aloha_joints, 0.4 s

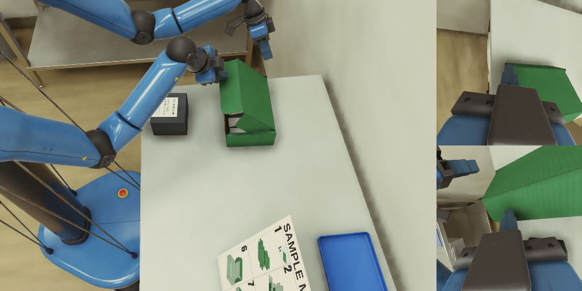R joints -38 24 98 -1 -85 46, 560 151 1052, 48 35 -80, -4 -91 -42, 0. L joints 10 39 69 19 -91 -10, 720 254 1021, 35 -27 -90, -11 -96 25, 0. Torso joints 747. Base. Camera 482 -560 1827, 5 51 -86, 100 -9 0
[0.172, 0.688, 1.210, 0.328, -1.581, -0.178, 0.00, -0.659, 0.420, 1.706, -0.019, -1.487, 0.807, 0.00, 0.747, 0.000, 0.000, 0.000]

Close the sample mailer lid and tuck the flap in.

[0.063, 0.833, 0.926, 0.281, -1.579, -0.065, 0.00, -0.659, 0.420, 1.704, -0.020, -1.485, 0.807, 0.00, 0.747, 0.000, 0.000, 0.000]
